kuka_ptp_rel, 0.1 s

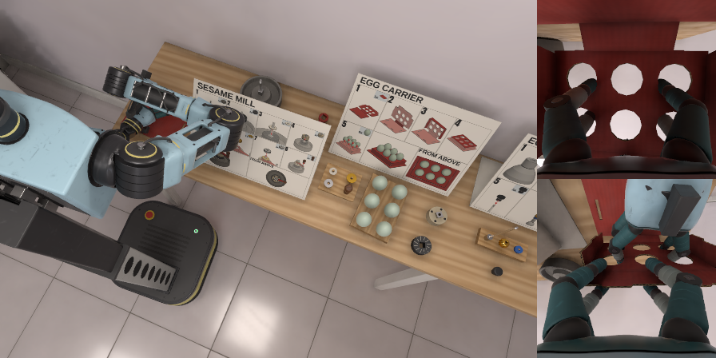R joints 52 23 -84 116 28 -99 3, 408 -28 163, 45 -6 -89, 13 99 0, 49, tips 18 -33 131, 19 32 131, -19 32 131, -19 -33 131. L joints 13 20 -78 87 -77 -61 20, 445 2 92, 98 -20 -9, 20 98 1, 73, tips 19 44 131, 19 -45 132, -19 -43 131, -19 39 131. Torso joints 862. Base. Camera -103 -567 1235, 31 10 -95, 32 -95 0

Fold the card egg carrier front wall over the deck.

R: PTP_REL {A1 -0.10, A2 -0.01, A3 -0.11, A4 -0.52, A5 -0.17, A6 0.50, A7 -0.15}
R: GRIP(49.4)
L: GRIP(58.1)
L: SET_middle({middle_x 0.0, middle_y 0.9, middle_z 0.1})
